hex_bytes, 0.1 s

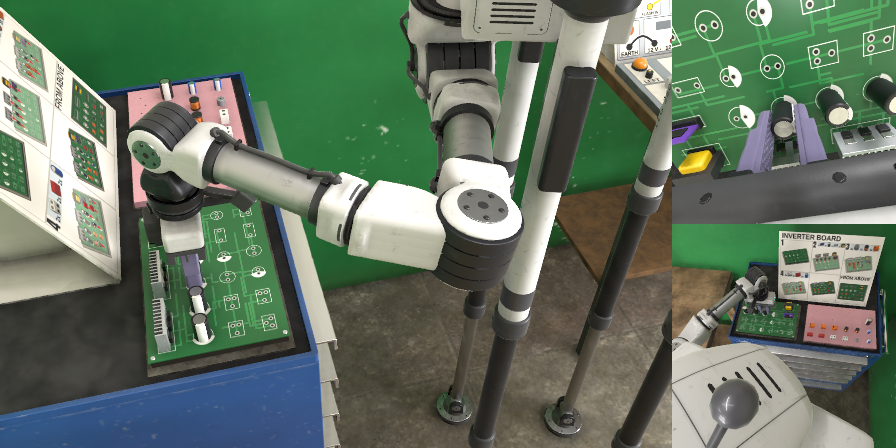R -207 729 664, -1 100 0, 23 0 -97, 21. Base. Camera 1732, -1 70 72, 100 2 0

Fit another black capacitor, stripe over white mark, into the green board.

800800800800800800FFF800800800
